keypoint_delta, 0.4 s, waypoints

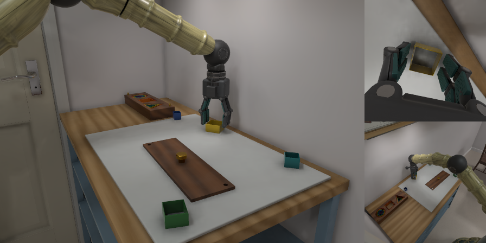R 111 313 925, 0 100 0, 88 0 -47, 67. Base. Camera 358, -1 32 95, 100 2 0

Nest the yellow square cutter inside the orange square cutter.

R500500500517500492483500508 B500500500
